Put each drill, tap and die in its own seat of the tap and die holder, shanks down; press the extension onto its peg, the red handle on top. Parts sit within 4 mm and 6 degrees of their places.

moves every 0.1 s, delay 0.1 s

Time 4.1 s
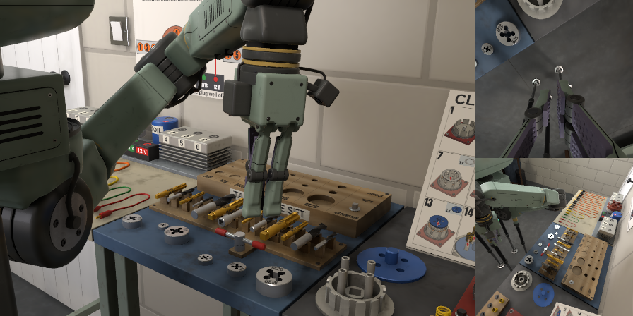C517 R512554388493600494538497408009e478526463

R491511552499494503500e438502516
R491511552499494503500e440501510
R491511552499494503500e443499504
R490512552499494503500e446496499
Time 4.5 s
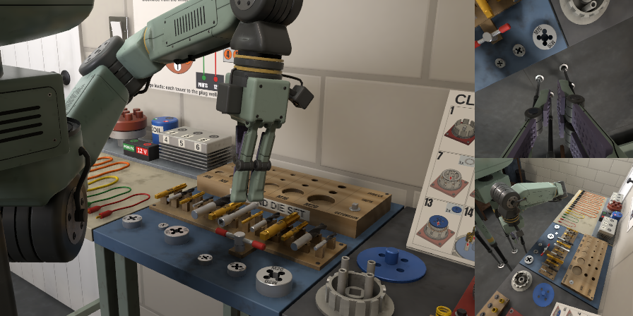C517 R508559409489599490546496411009e452528470

R491511552499493503500e454498497
R492510550499494503500e462497495
R492511551499494503500e468497494
R492510553499494503500e474502496
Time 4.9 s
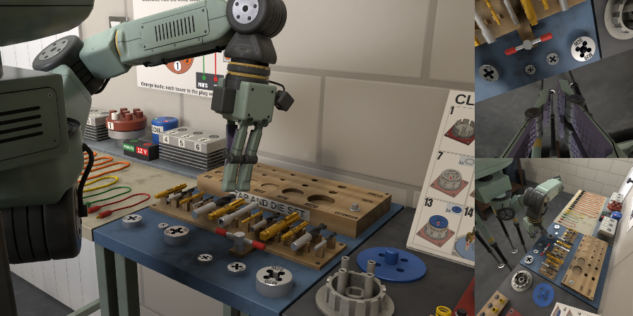C517 R504563431486598486554496416009e433528469

R492509552499494503500e480503497
R492509551499494503500e484500496
R492509551500494503500e487491493
R492510553500494503500e492493495
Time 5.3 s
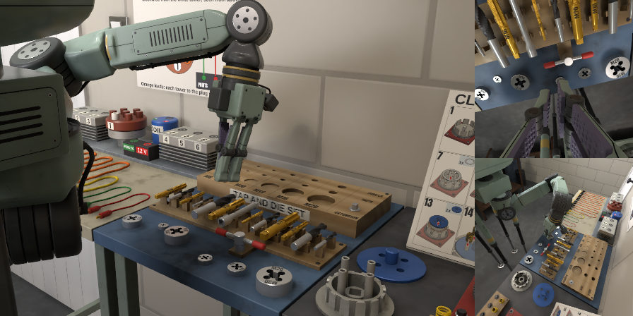C517 R500568455483597482562496422009e422527466

R491512554499493503500
R491513552499494503500
R492512548499494503500e503496499
R494511544500494503500e507492499
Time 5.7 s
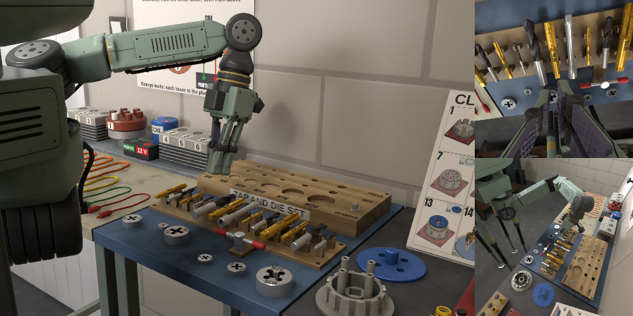C517 R496572474481596478569497427009e421529467

R495513538500494503500e508499502
R496518529499494503500
R498520518499494503500
R500518509500494503500
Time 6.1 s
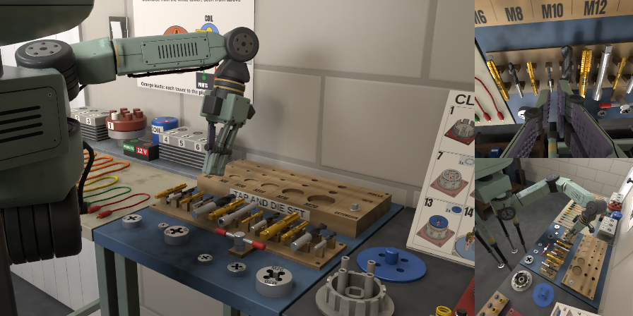C517 R493579488479594473575498434009e424529467

R501514504500496502500
R501510502500497501500
hold
hold
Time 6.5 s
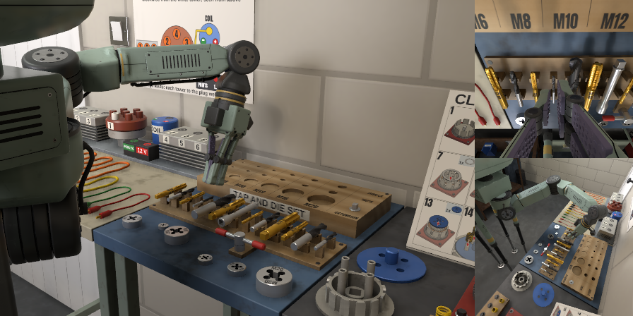C517 R494584490478593472579500439009e425532469

R501500499500500500500
hold
R500501500
R500504500
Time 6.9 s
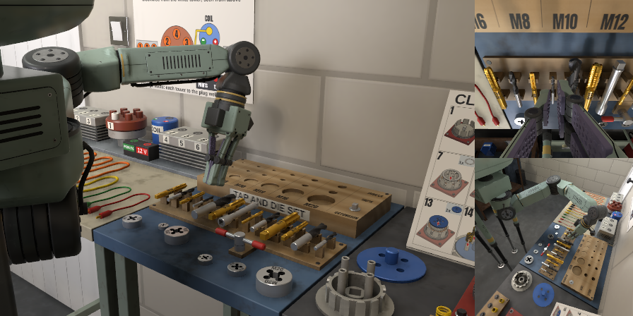C517 R494584490478593472579500439009e425532469

R500508500
R500510500
R500511500
R499511499
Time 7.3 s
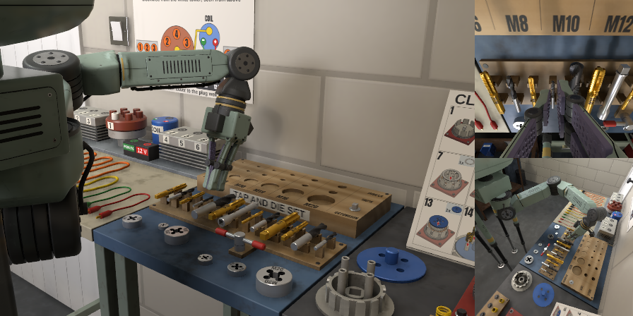C517 R494587490478593472579500439009e425533469

R499510499
R500508499
R500506500e501496499
Re501490497
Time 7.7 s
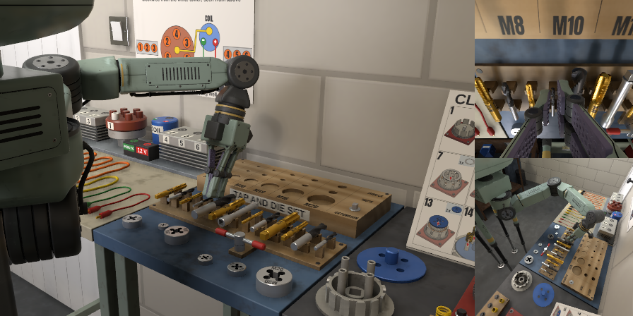C517 R494592490478593472579500439009e425534469

R499501500
Re501495499
hold
hold
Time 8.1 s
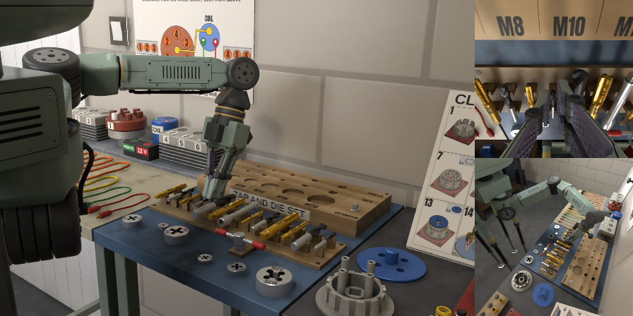C517 R493592490478593472579500439008e425532469

R499500500499500500492
hold
hold
R500500500
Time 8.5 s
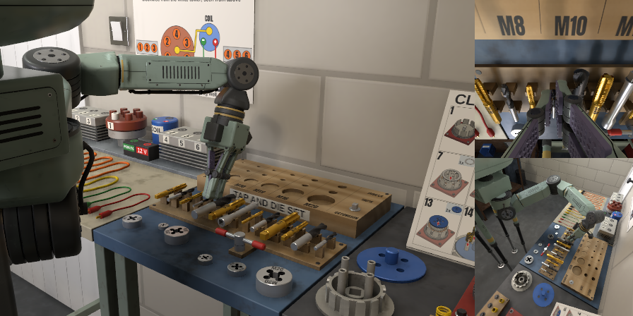C517 R493592490478593471579499439004e425532469

hold
hold
hold
hold
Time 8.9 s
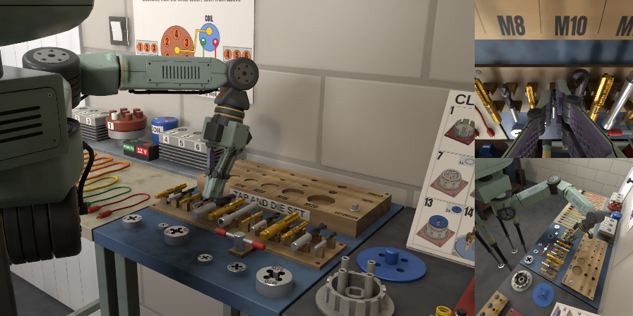C517 R493592490478593471579499439004e425532469

R500493499506500496500
R499485498512500492500
R497476498515500489500
R497472500515500487500
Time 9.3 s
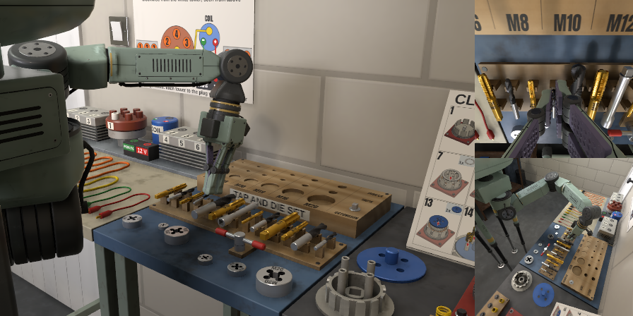C517 R493588489485597482579501439004e420529466

R499471509516500487500e468498486
R502474518515500487500e475508492
R505482529515500487500e482509495
R507489537516500487500
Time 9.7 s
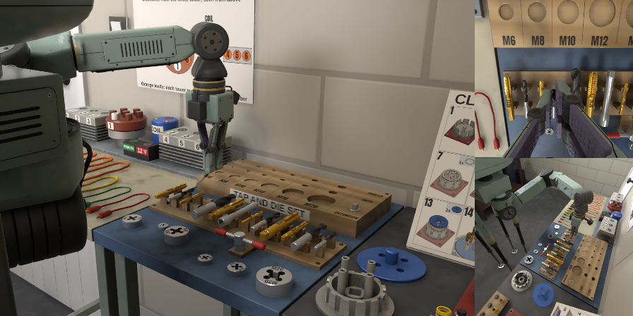C517 R493576496506600507579500439004e406527460

R509493542516500487500
R511493546517500487500
R512493548517500487500
R512494547517500487500
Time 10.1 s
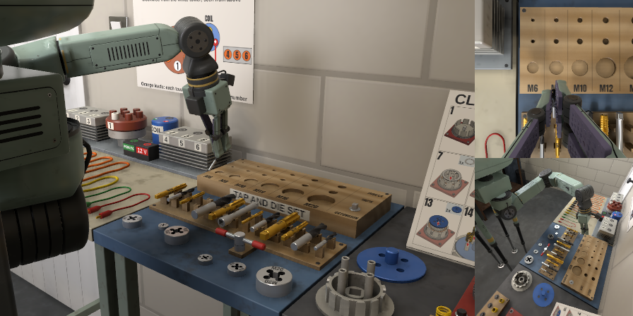C517 R497573512521594526579500439004e403530459

R511496546517500487500
R511497542517500487500
R512499536517500487500
R513501531517500487500
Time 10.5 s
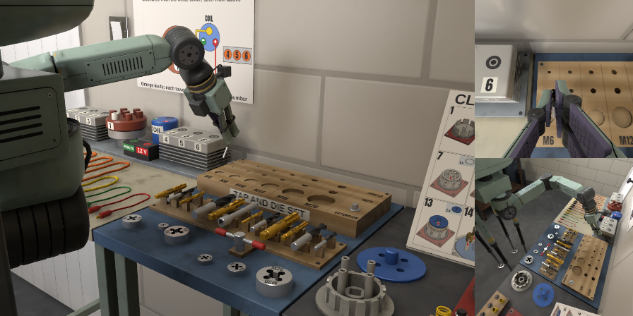C517 R501571530537580547579500439004e400537460

R514503526517500487500
R514505521517500487500
R511508515517500486500
R508511509516500487500
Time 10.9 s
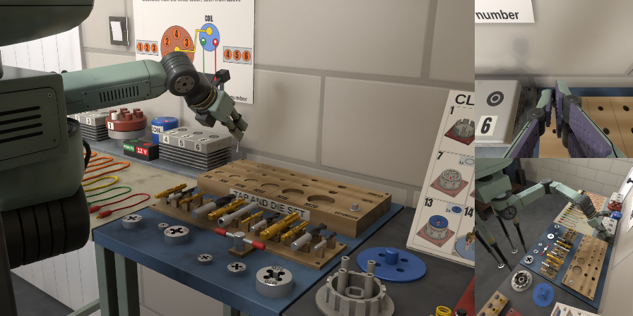C517 R507572540549559564579501439004e397547460

R504514503515500488500
R501516499513500490500
R500513498508500494500
R500509500
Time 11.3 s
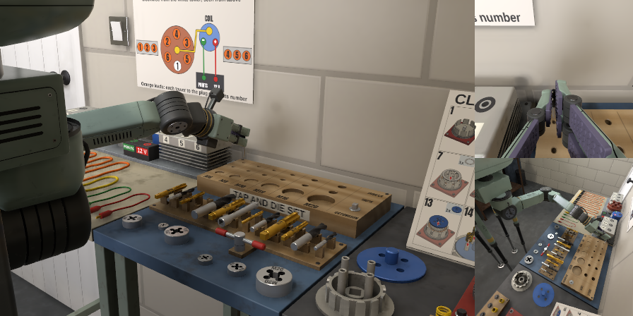C517 R508577541557537574579500439004e393565458

hold
R500502500
hold
hold
hold
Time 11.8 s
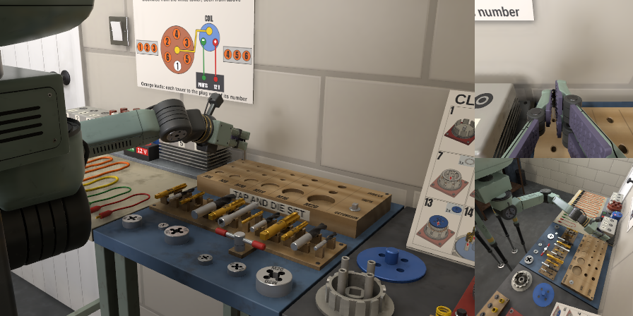C517 R508579541557536574579501439004e392569457

hold
hold
R499500501
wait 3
R500502499
R499503498
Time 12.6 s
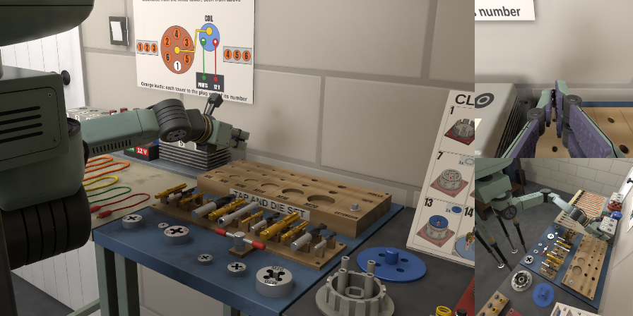C517 R508579542557536574579501439004e392569457

R500506498
R500508499
hold
R500503500
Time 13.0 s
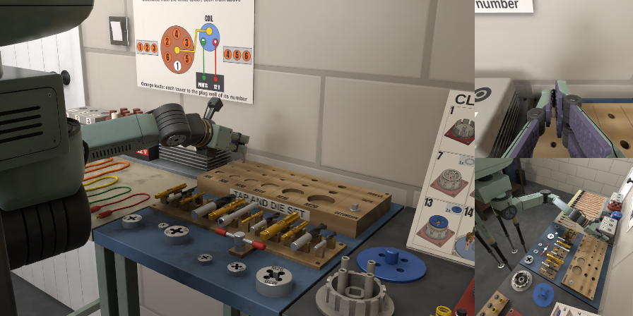C517 R508581541557536574579500439004e392571457

R500500500
hold
R500501500
R500506500
R499511500
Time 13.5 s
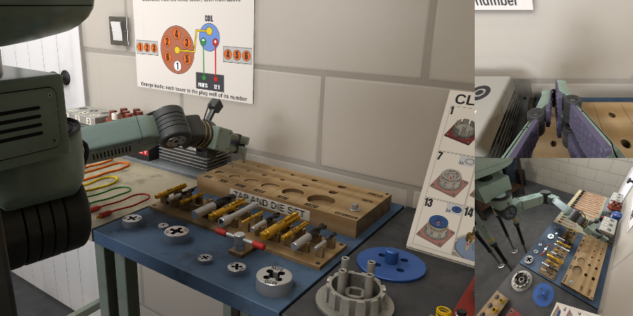C517 R508582541557536574579501439004e392572457

R499513500500500499500
R500512500
R500507500
R500503500500500500514e499497500
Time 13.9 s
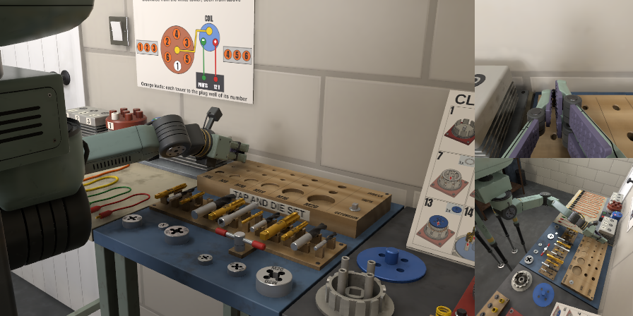C517 R507587541557536574579500439004e392576456

R500501500500500500510e500495501
Re501498501
hold
hold
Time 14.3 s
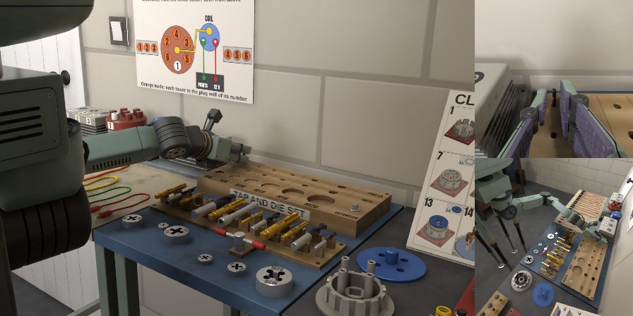C517 R507587541557536574579500439016e392576456

hold
R499499499
R496497495
R492495489499500501500
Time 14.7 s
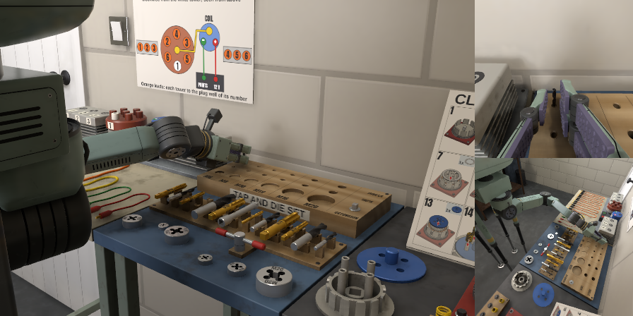C517 R507587541557536574579500439016e392576456

R489492478496500503500
R489491470492500506495
R501492461489500509500e496460502
R514494455486500512500e511452512
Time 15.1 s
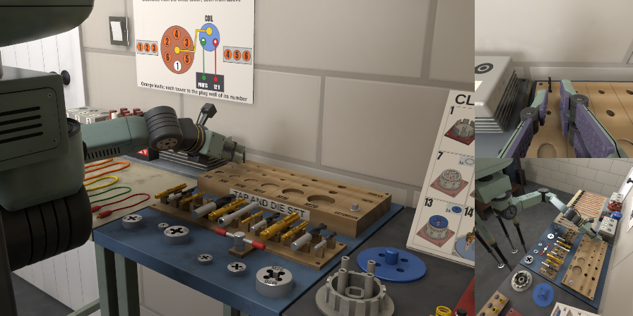C517 R503584531555544571579500439013e387570453

R524496453484500513500e524453519
R527498453483500513500e532457521
R528499454483500513500e538461521
R528499454484500513500e540464519
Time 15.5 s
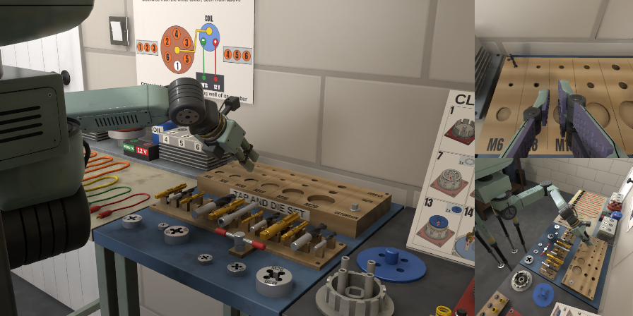C517 R513582512545567559579500439011e394552459

R528498453484500513500e545469518
R527498453484500512500
R528497452483500512500
R528497452484500513500
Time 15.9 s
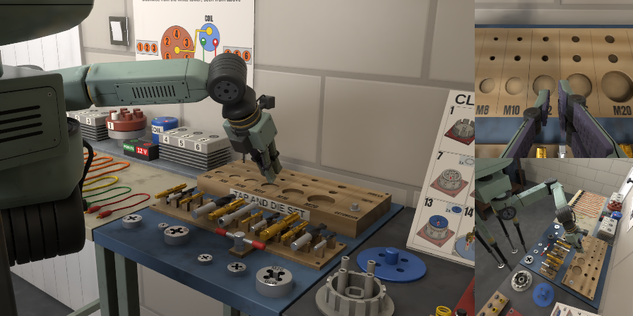C517 R524582492532585542579500439011e412539467

R527496454484500513500
R526496456484500512500
R526497456484500512500
R527498456484500512500
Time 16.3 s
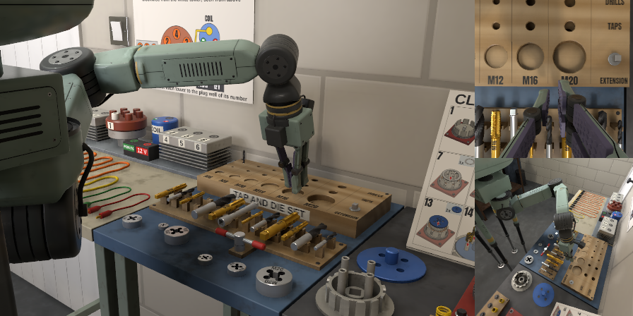C517 R535580474516597521579500439011e434532471

R526497456484500512500
R524497458484500512500
R520501464484500512500
R516508472485500512500
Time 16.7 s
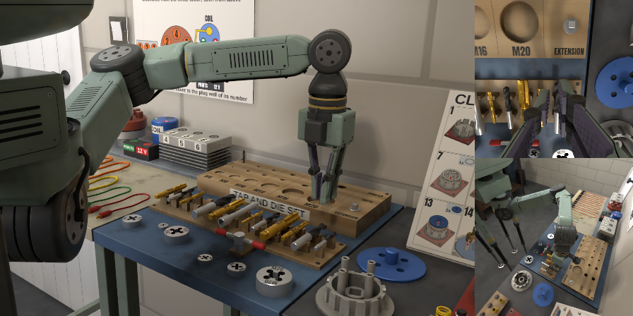C517 R546579456499600498579500439011e456531470

R511514481484500512500
R506517489485500512500e526515497
R502515494488500509500e518509497
R500510497493500506500e510501497
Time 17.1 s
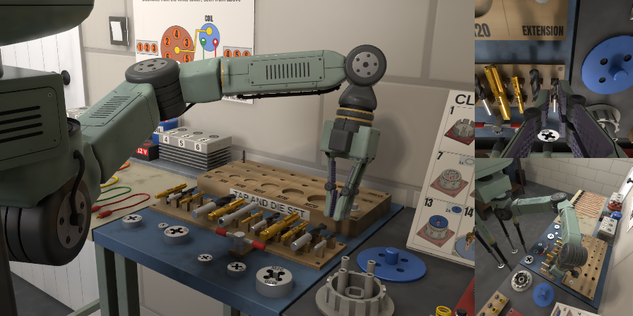C517 R550585449481595476579500439011e470536469

R500505500496500503500
R500502500
hold
hold
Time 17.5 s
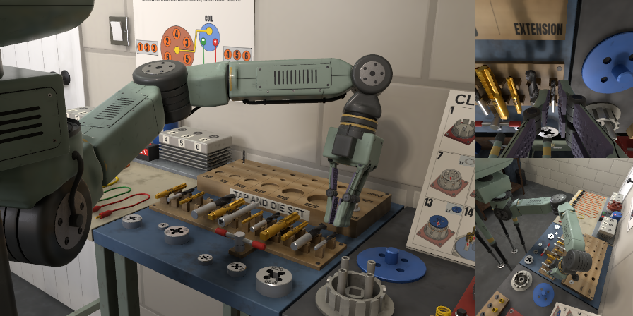C517 R550587448478593471579500439011e473537468

R500504500
R500509500
R500511500
R500510501501500499500
